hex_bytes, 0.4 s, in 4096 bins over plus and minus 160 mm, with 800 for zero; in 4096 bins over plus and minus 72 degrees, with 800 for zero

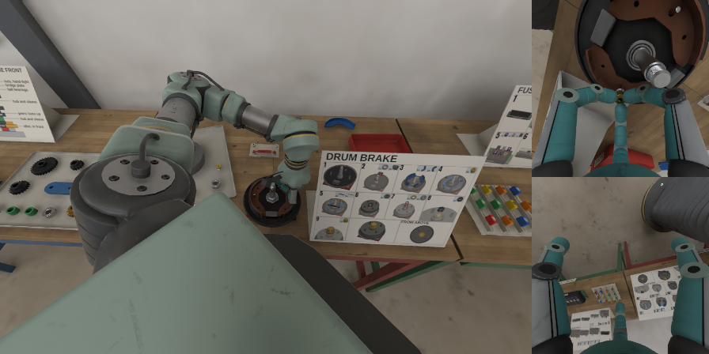R 522 219 -148, 0 100 0, -67 0 74, 142, tips 0 -82 147, 71 41 147, -71 41 147. L 76 577 357, 0 100 -1, -86 0 51, 12, tips 0 13 133, 11 -7 133, -14 -7 134. Base. Head 48 54. Camera 677, 0 81 59, 100 0 0

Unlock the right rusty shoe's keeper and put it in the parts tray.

8008008008008008000008008008008008008008008008008018017C3800800800FFF800800800800800800800800800800800800800800
